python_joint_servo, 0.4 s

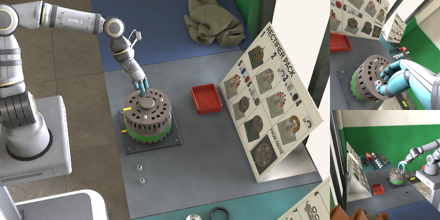R joints 84 -37 90 113 1 58 78, 431 46 145, 0 0 -100, 37 -93 0, 21, tips 13 22 104, 20 56 105, 5 56 105. Torso joints 495. Base. Camera 315 -1001 1279, 12 64 -76, 98 -21 -2
arm.servo_j([1.463, -0.645, 1.574, 1.971, 0.019, 1.007, 1.353])
arm.gripper.move(0.021)
arm.move_thumb(0.013, 0.022, 0.104)
arm.move_index(0.020, 0.056, 0.105)
arm.move_middle(0.005, 0.056, 0.105)
torso.move(0.495)
base.move(0.000, 0.000, 0.000)

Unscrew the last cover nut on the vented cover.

arm.servo_j([1.913, -0.925, 1.735, 1.552, 0.302, 1.637, 1.863])
arm.move_index(0.020, 0.057, 0.105)
